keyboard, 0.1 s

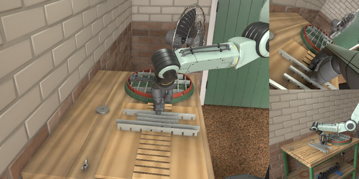R 89 480 800, 0 100 0, 16 0 99, 7, tips 19 43 148, 31 69 150, 8 69 149, -13 48 80. Base. Camera 514, 0 44 90, 100 1 0

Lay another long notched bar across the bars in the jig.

> f1 x1
